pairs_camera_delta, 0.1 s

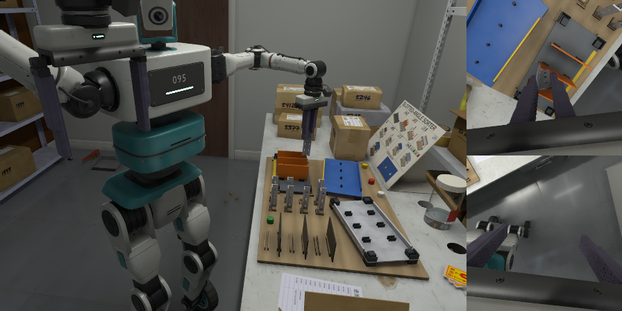R -204 -33 515, -1 90 44, -64 33 -69, 128. L 297 -80 1272, -1 90 43, -85 21 -48, 21. Base. Camera 684, 1 -90 -44

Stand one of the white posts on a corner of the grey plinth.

R: position x=+0 y=+0 z=+0 rotation rx=-0.1 ry=+0.0 rz=+0.0 | L: position x=+12 y=-25 z=+59 rotation rx=+0.2 ry=+16.0 rz=+7.2 grip=-21
